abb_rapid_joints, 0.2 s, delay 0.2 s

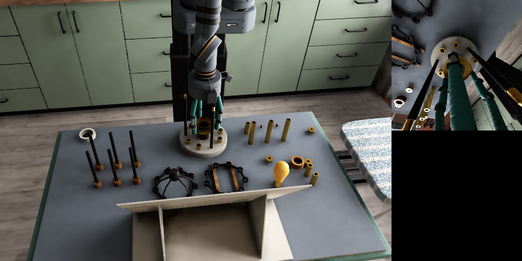R joints -51 76 50 123 -1 8 -12, 437 -3 92, 0 0 -100, -26 -97 0, 77. Torso joints 880. Base. Camera 1279 -61 863, -72 3 -69, 3 100 1
MoveAbsJ [-51.3,75.5,50.1,122.8,-1.3,8.3,-12.0], vmax, fine, tool0;
g_MoveTo 77.0;
Set_torso [880.1];
Set_base [0.0,0.0,0.0];

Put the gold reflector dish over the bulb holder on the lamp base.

MoveAbsJ [-51.5,75.8,53.0,121.9,-0.3,6.0,-11.9], vmax, fine, tool0;
g_MoveTo 71.3;
